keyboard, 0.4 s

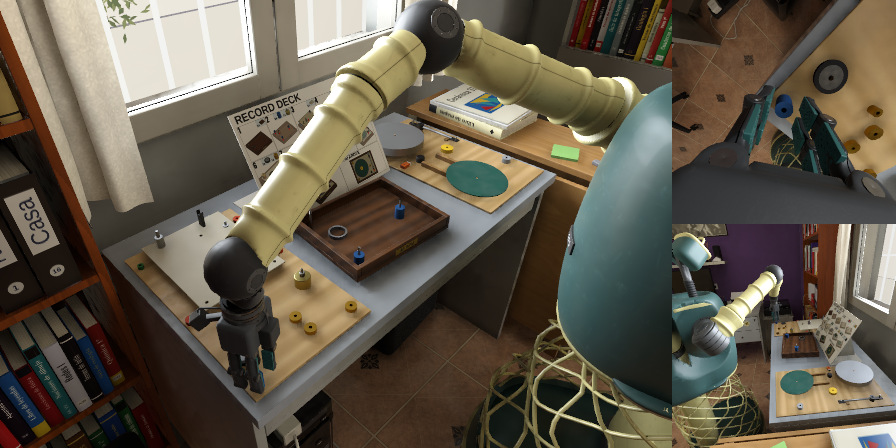R -143 679 485, 0 100 0, 32 0 95, 35. Base. Camera 734, -1 61 79, 100 1 0

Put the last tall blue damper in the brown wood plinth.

> f5 s1
